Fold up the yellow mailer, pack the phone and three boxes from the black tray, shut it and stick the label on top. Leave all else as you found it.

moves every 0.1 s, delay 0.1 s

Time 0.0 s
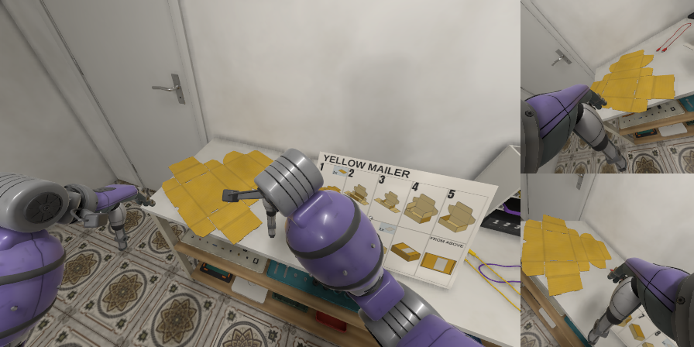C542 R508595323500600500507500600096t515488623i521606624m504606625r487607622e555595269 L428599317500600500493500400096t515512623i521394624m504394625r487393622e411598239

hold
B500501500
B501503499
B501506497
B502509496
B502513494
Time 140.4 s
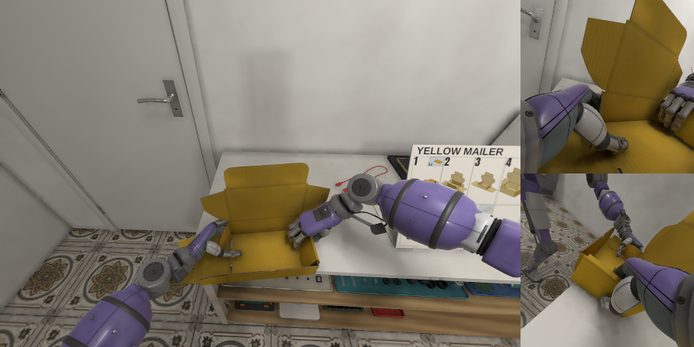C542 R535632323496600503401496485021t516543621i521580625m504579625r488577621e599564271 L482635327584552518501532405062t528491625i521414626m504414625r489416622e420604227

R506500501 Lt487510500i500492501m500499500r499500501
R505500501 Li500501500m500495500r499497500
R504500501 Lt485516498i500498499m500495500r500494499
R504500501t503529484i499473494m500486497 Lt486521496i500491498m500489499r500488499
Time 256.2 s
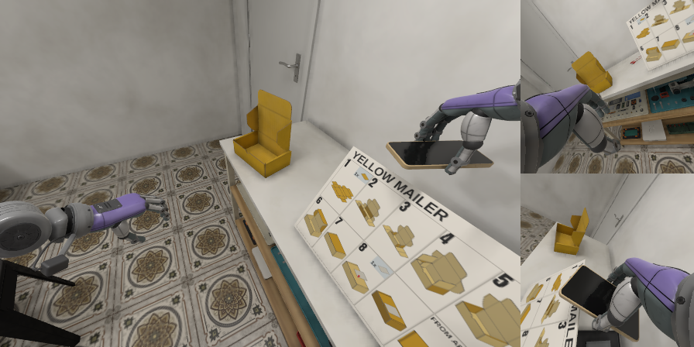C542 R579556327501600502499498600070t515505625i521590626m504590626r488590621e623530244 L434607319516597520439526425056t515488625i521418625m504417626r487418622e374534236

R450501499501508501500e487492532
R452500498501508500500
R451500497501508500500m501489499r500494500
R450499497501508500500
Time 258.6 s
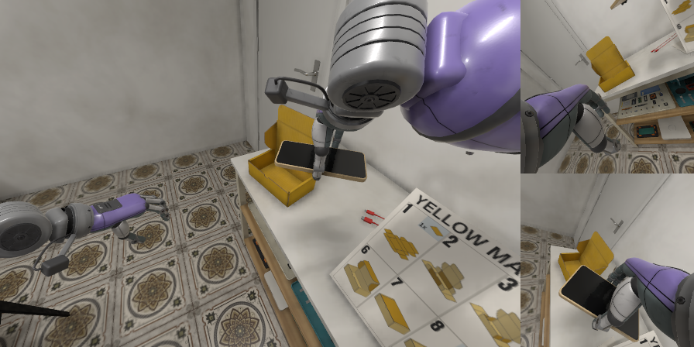C542 R528557325502600505527495596070t515505625i521590626m504590626r487590621e594522283 L434607319516597520439526425056t515488625i521418625m504417626r487418622e375534236

B555533500
B554533500
B549530500
B543526499
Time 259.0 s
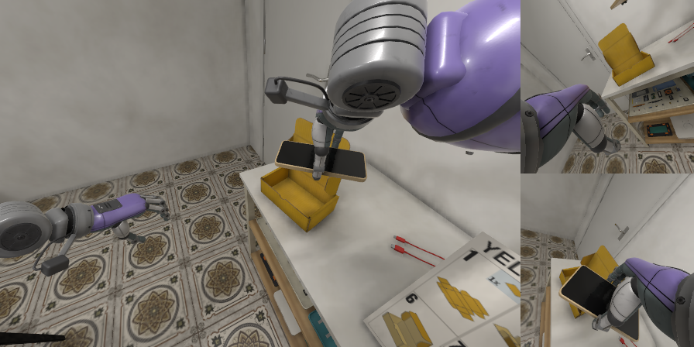C542 R528557325502600505527495596070t515505625i521590626m504590626r487590621e594522282 L434607319516597520439526425056t515488625i521418625m504417626r487418622e375534236

B535521499
B528516500
B519511500
B510506500
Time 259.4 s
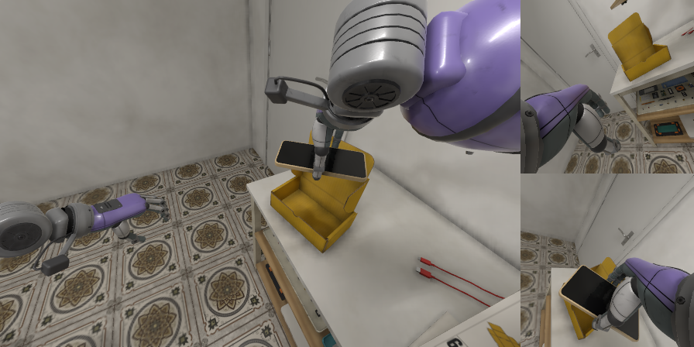C542 R528557325502600505527495596070t515505625i521590626m504590626r487590621e594522282 L434607319516597520439525425056t515488625i521418625m504417626r487418622e375534236

hold
hold
hold
hold
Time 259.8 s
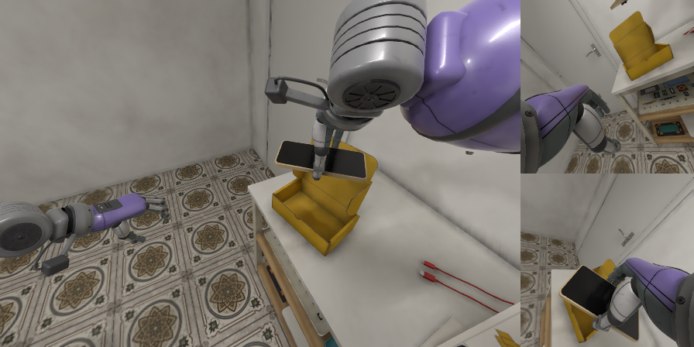C542 R528557325502600505527495596070t515505625i521590626m504590626r487590621e594522283 L434607319516597520439526425056t515488625i521418625m504417626r487418622e374534237

hold
hold
hold
R503514508499508500500e495503504
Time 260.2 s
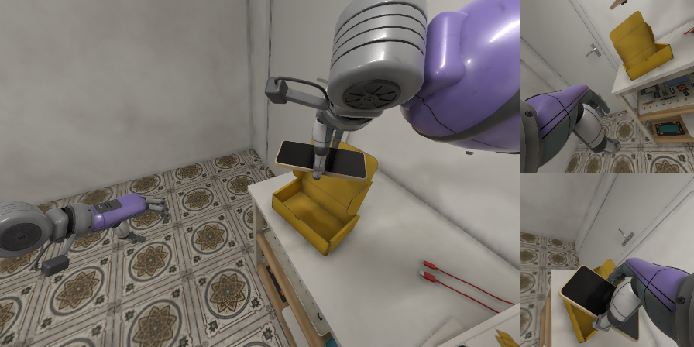C542 R528557325502600505527495596070t515505625i521590626m504590626r487590621e594522283 L434607319516597520439526425056t515488625i521418625m504417626r487418622e375534236

R505529517499516501500e491504507
R506536521499519501500e489509509
R506535519499519501500e487513510
R506536518499519501500e487518510
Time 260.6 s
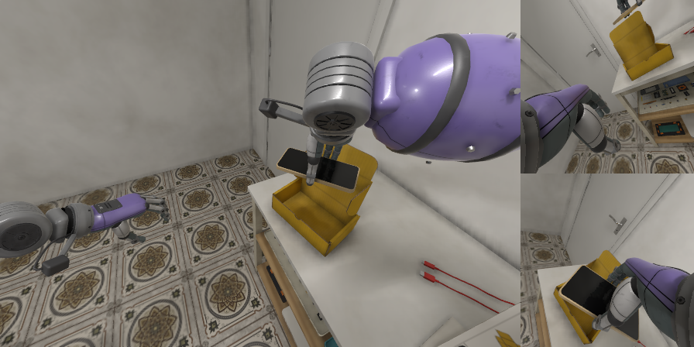C542 R530571333501600502551497586070t515505625i521590626m504590626r487590621e589526286 L434607319516597520439525425056t515488625i521418625m504417626r487418622e375534236

R506536518499519501500e485519510
R506536519499517501500e487519508
R506537518499515500500e487520507
R506538514500512500500e489520505
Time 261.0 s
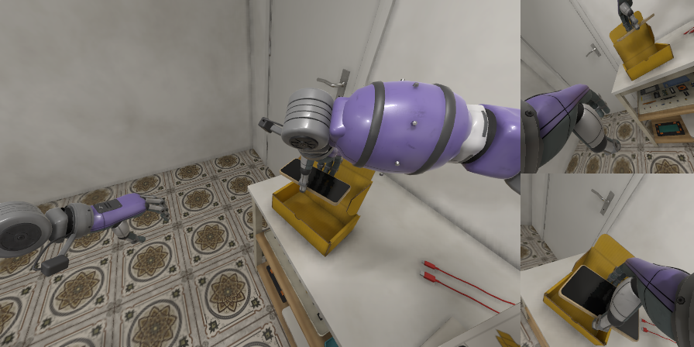C542 R533587341500600500572500570070t515505625i521590626m504590626r487590621e583534290 L434607319516597520439526425056t515488625i521418625m504417626r487418622e374534236

R505537510500508500500e493519502
R504538506500504500500e496519500
R505538505501502500500e497519499
R507536506501501500500e499518498
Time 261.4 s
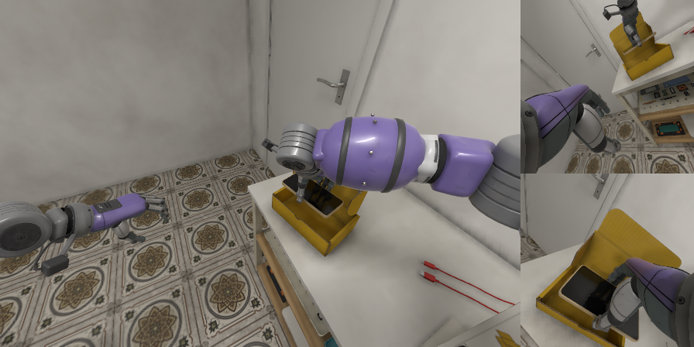C542 R535604344500600500577500564070t515505625i521590626m504590626r487590621e580543291 L434607319516597520439526425056t515488625i521418625m504417626r487418622e375534236

R510531508e499515498
R512529508e501516496
R512529507e501518495
R508532504e498519496
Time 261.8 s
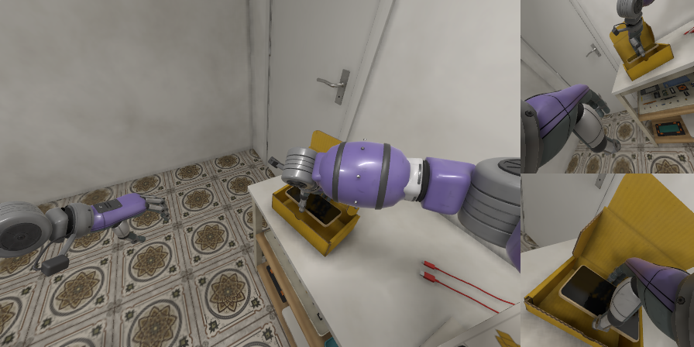C542 R539616347500600500577500563070t515505625i521590626m504590626r487590621e580548290 L434607319516597520439526425056t515488625i521418625m504417626r487418622e375534236

R503532502e494517498
R500529500e493515499
R499525499e493513499
R499518500
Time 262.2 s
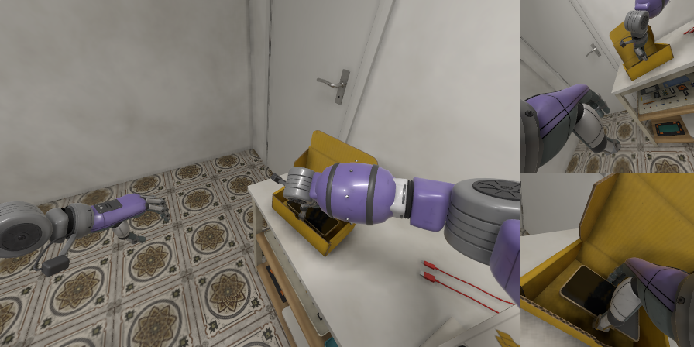C542 R541631348500600500577500563070t515505625i521590626m504590626r487590621e577557288 L434607319516597520439526425056t515488625i521418625m504417626r487418622e375534236

R499514500
R500508500
hold
hold
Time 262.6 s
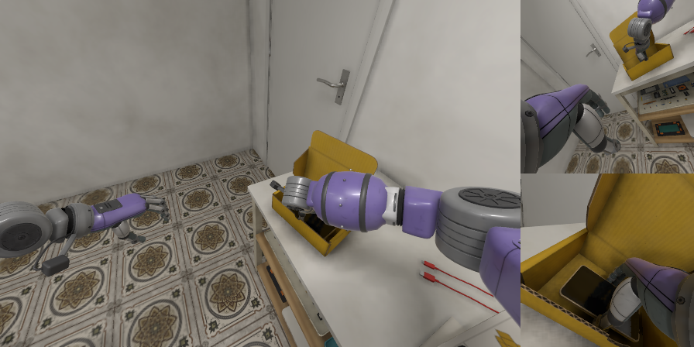C542 R540635348500600500577500563070t515505625i521590626m504590626r487590621e576559288 L434607319516597520439526425056t515488625i521418625m504417626r487418622e375534236

R500500500t500527497i500486499m500492499r499495500
Rt500509500i500495500m500497500r500498500
Rt500499500i500501500m500501500r500501500
Rt500499500i500502500m500502500r501502500
Rt500499500i500502500m500503500r500503500
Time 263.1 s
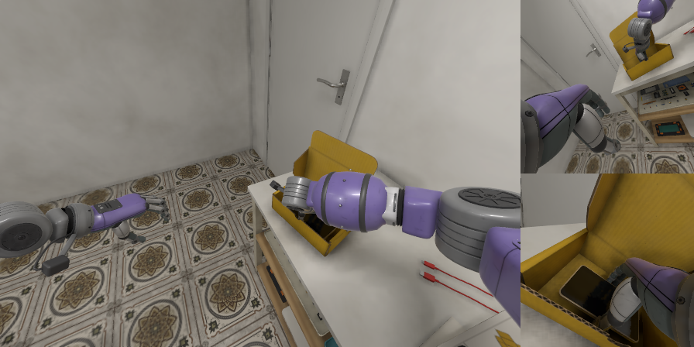C542 R540635348500600501577499563074t515502625i521591626m504591625r487591621e576559288 L434607319516597520439526425056t515488625i521418625m504417626r487418622e375534236

R501500500t500499500i500502500m500503500r500503500
Rt500497500i500504500m500505500r500504500
Ri500502500
Rm500502500
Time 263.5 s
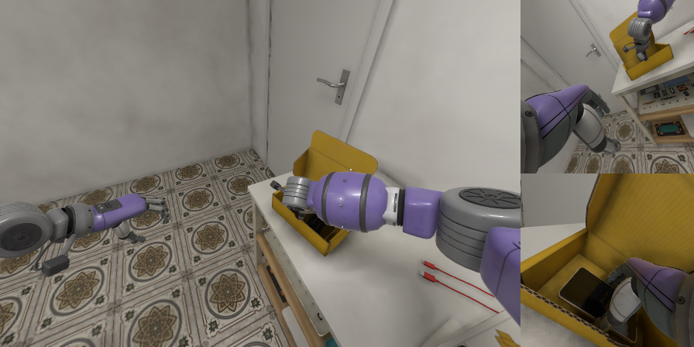C542 R541635348500600500577500563081t515499625i521594626m504595625r487595621e576559288 L434607319516597520439526425056t515488625i521418625m504417626r487418622e375534236

Rt500500501
hold
R500497500t500501500
R500493501t500501500
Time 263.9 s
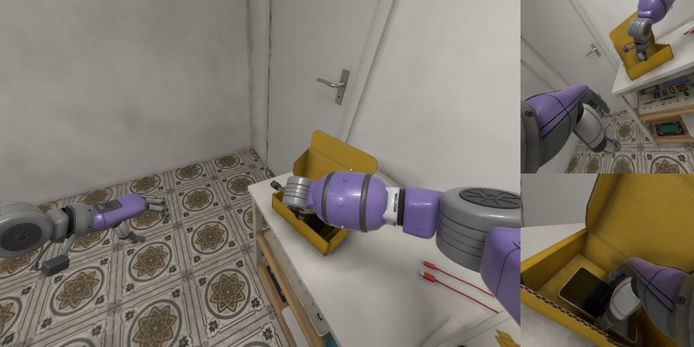C542 R541635348500600500577500563081t515499626i521594626m504596625r487595621e576559288 L434607319516597520439526425056t515488625i521418625m504417626r487418622e375534236

R500485501t500499499i500502500m500502500r500503500
R499477500t500498499i500503500
R500470500t500497499e507483503
R499465500e507480503
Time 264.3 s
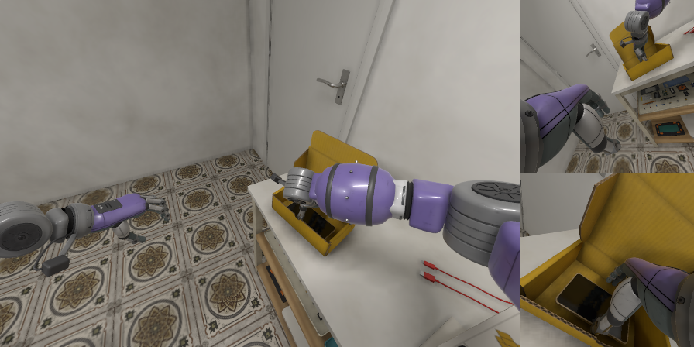C542 R540625348500600501577499563085t515498624i521597626m504597625r487598621e579554289 L434607319516597520439526425056t515488625i521418625m504417626r487418622e375534236

R496459495499499500500i500501500e508479502
R492454489499498500500e509478501
R489455485500496500500e508478501
R488453483500494500500t500499500e508477500
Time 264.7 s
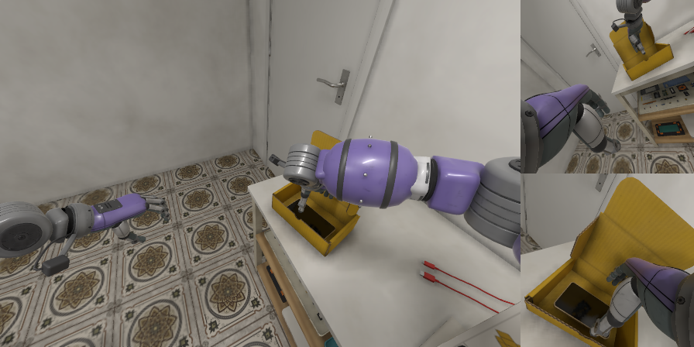C542 R538606344500600501575499566086t515496624i521598626m504598625r487598621e583545289 L434607319516597520439526425056t515488625i521418625m504417626r487418622e375534236

R488453481500491499500e510478498
R490454480501487499500e512476496
R490452480501484499500e512474495
R491452480501484499500e511474494
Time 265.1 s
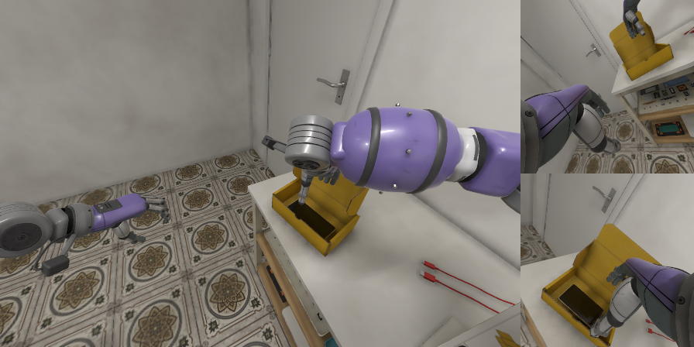C542 R534589337501600503565497576087t515496624i521598626m504598625r487598621e586537288 L434607319516597520439526425056t515488625i521418625m504417626r487418622e375534236

R491451480501483498500e511474493
R492451479501482498500e512474491
R492453480501482499500e509476491
R492456481501484499500e509477491
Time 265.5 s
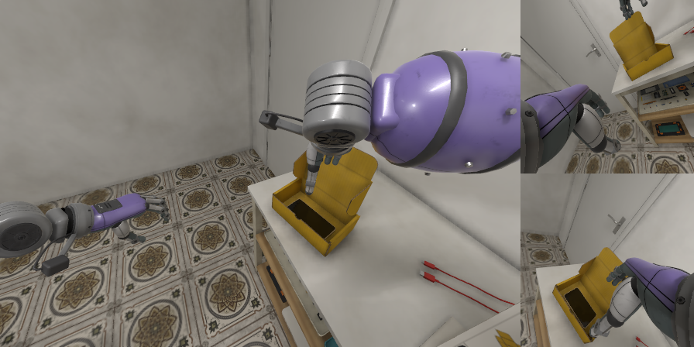C542 R530568328502600506543494590087t515496624i521598626m504598625r487598621e591526285 L434607319516597520439526425056t515488625i521418625m504417626r487418622e375534236

R495473488501490499500
R498491496
hold
hold
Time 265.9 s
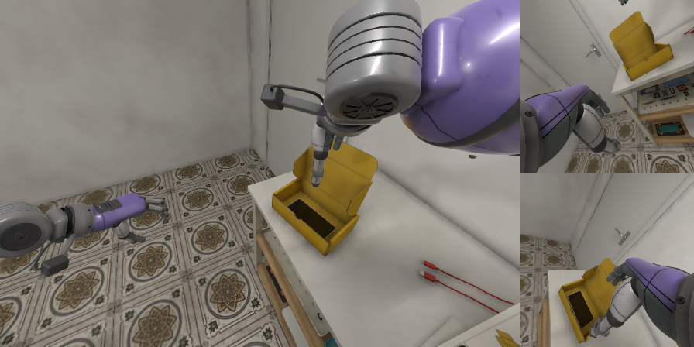C542 R528558324502600507531492595087t515496624i521598626m504598625r487598621e593520283 L434607319516597520439526425056t515488625i521418625m504417626r487418622e375534236

B499500500
B495497500
B487492500
B478487500
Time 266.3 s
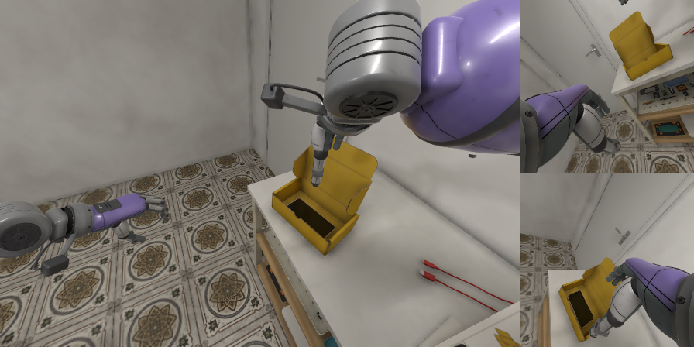C542 R528558324503600507531493595087t515496624i521598626m504598625r487598621e594520283 L434607319516597520439526425056t515488625i521418625m504417626r487418622e375534236

B469482500
B461477501
B455474501
B449471501
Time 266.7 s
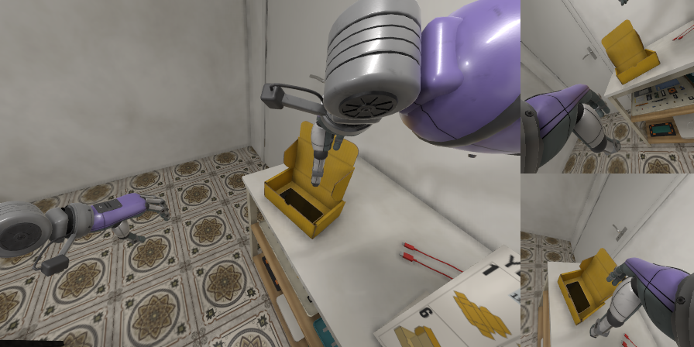C542 R528558324502600507531493595087t515496624i521598626m504598625r487598621e594520282 L434607319516597520439526425056t515488625i521418625m504417626r487418622e375534236

B445468500
B442466500
B441465500
B443467501
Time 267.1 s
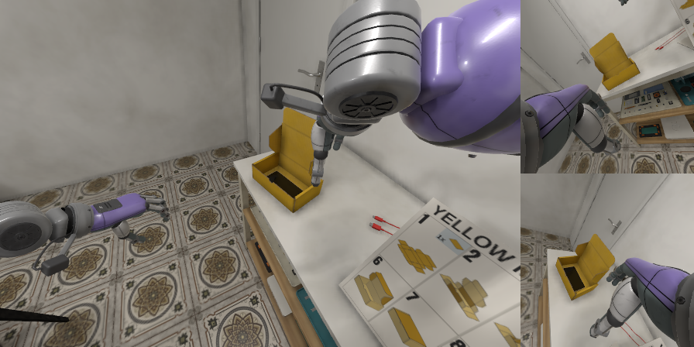C542 R528558324502600507531492595087t515496624i521598626m504598625r487598621e593520283 L434607319516597520439526425056t515488625i521418625m504417626r487418622e374534237

B444468501
B447469501
B453472500
B458476500
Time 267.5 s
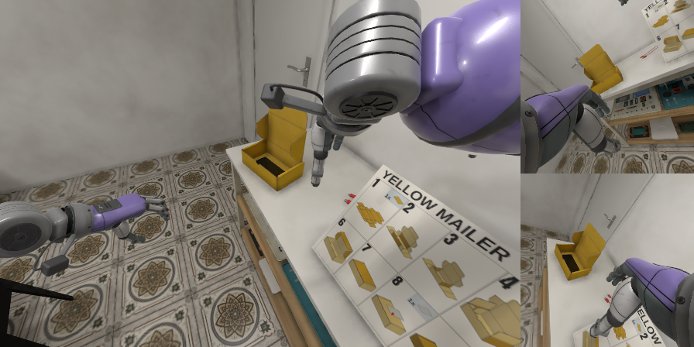C542 R528558324502600507531492595087t515496624i521598626m504598625r487598621e593520283 L434607319516597520439526425056t515488625i521418625m504417626r487418622e374534237

B466480500
B474485501
B482490501
B491495500
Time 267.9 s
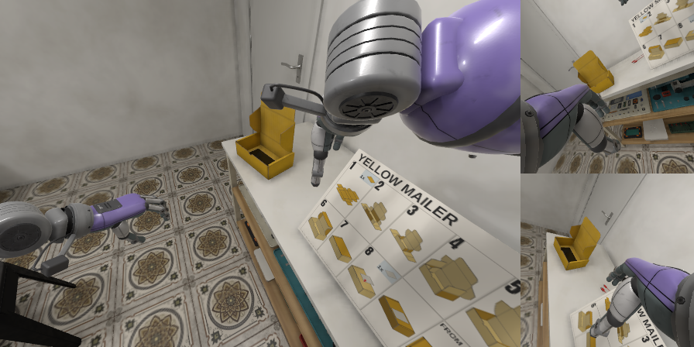C542 R528558324502600507531492595087t515496624i521598626m504598625r487598621e593520284 L434607319516597520439526425056t515488625i521418625m504417626r487418622e374534238

hold
hold
hold
hold
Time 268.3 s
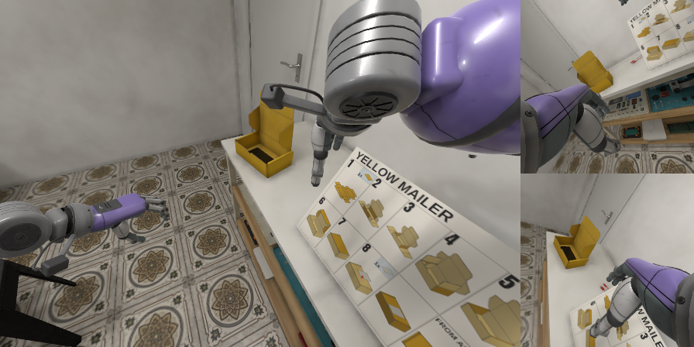C542 R528558324502600507531493595087t515496624i521598626m504598625r487598621e593520282 L434607319516597520439526425056t515488625i521418625m504417626r487418622e375534236

hold
hold
hold
R522499495500503500500t500504500i500497500m500496500r500496500e518492485
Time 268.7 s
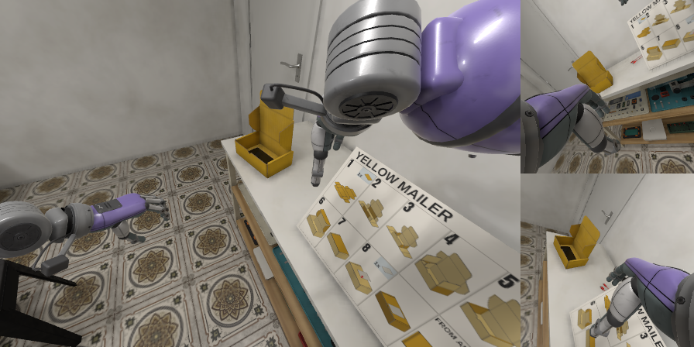C542 R528558324502600507531493595087t515496624i521598626m504598625r487598621e593520283 L434607319516597520439526425056t515488625i521418625m504417626r487418622e375534236

R545499489500507500500t500510500i500492500m500491500r500490500e534492469
R555499486499509501500t500511500i500489500m500489500r500489500e540499462
R556500486499509501500t500506501i500498500m500499500r500496500e538508460
R555500486499508500500t501520499i500490500m500494499r500497500e535509457
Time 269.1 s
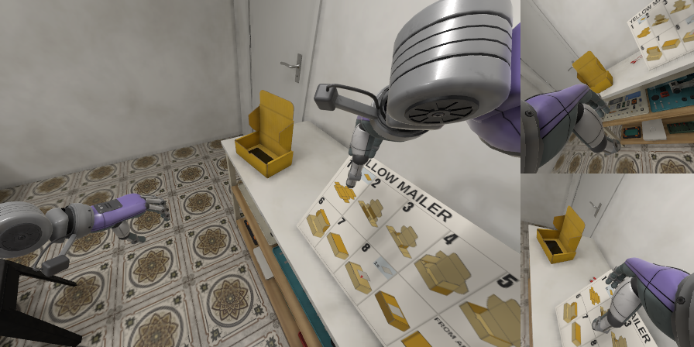C542 R549558319502600506542493590068t515506625i521589626m504588625r487588621e609519268 L434607319516597520439526425056t515488625i521418625m504417626r487418622e374534236

R554499485499508500500t500502500i500498500m500498500r500499500e530508455
R555498485499509500500t501511499i500493500m500495500e528508452
R555499485499509500500t500492500i500502500m500500501
R554499486499508500500m500501500
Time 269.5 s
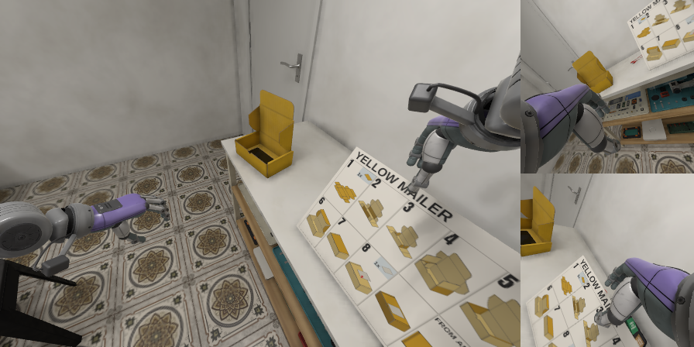C542 R573557312502600505553495584054t516515625i521584626m504585625r488587621e621523247 L434607319516597520439526425056t515488625i521418625m504417626r487418622e374534236

R552500487500508500500m500501500
R552500487500509500500
R552499486499509500500
R553498484499508500500t500499500
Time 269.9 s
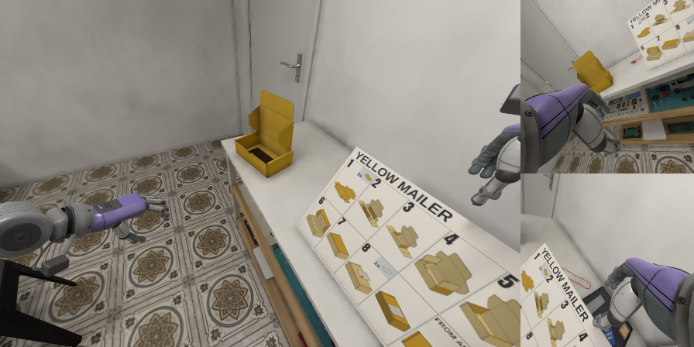C542 R596557307502600504563496577063t515508625i521586626m504586625r488587621e626528228 L434607319516597520439526425056t515488625i521418625m504417626r487418622e375534236

R554498483499508500500
R554499484500509500500
R554500486500509500500
R551504487499508500500
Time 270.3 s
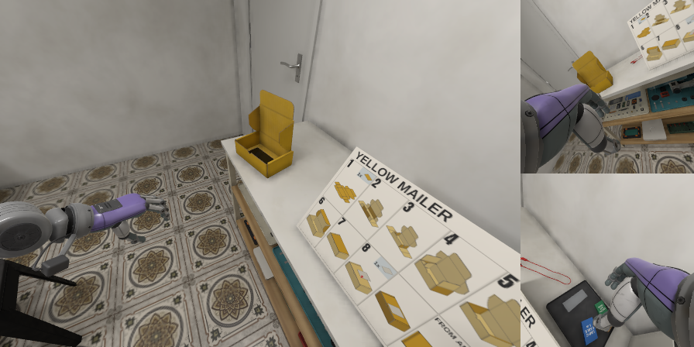C542 R617556301502600503572497570064t515508625i521586626m504586625r488587621e627531216 L434607319516597520439526425056t515488625i521418625m504417626r487418622e374534236

R547510487499508500500e499506480
R543518488500508500500e498507482
R538526489500508500500e498506484
R533535490500508500500e497503486
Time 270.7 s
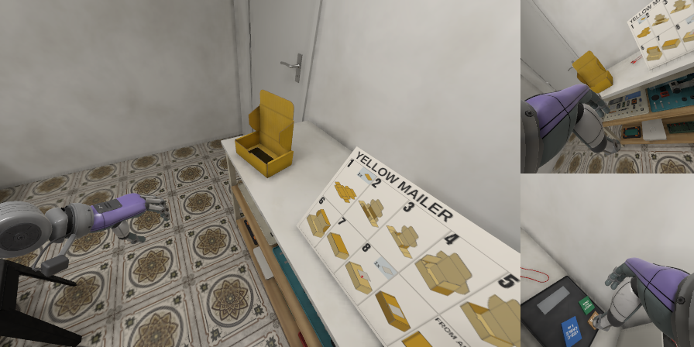C542 R639564295501600502580498560064t515507625i521586626m504586625r488587621e625534206 L434607319516597520439526425056t515488625i521418625m504417626r487418622e374534236

R528543491500508500500e498502488
R525548492500507500500e499503491
R523550492500507500500
R522550492500507500500
